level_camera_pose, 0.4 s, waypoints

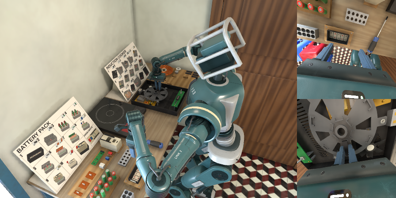R 31 997 1335, 6 100 -3, -91 7 40, 13. L -91 886 698, 0 100 1, 40 -1 92, 80. Base. Camera 1856, -3 64 77, 100 4 0
R508749584506600497409507540013 L477721425500600501540499592080 B500500500

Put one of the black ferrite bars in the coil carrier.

R508750583500600500408500540000 L477721425500600501541499591080
